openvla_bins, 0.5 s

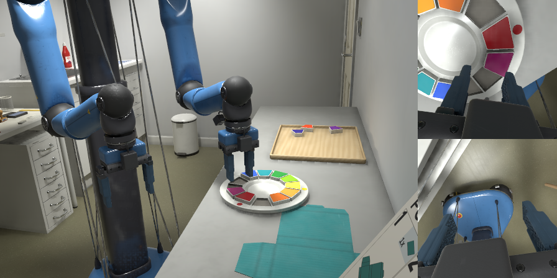R -187 129 854, 6 94 32, -83 23 -51, 94. L 82 92 974, 6 94 32, -93 17 -33, 45. Camera 474, -6 -94 -32

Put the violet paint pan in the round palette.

128 128 128 128 128 128 255 168 110 171 126 96 118 123
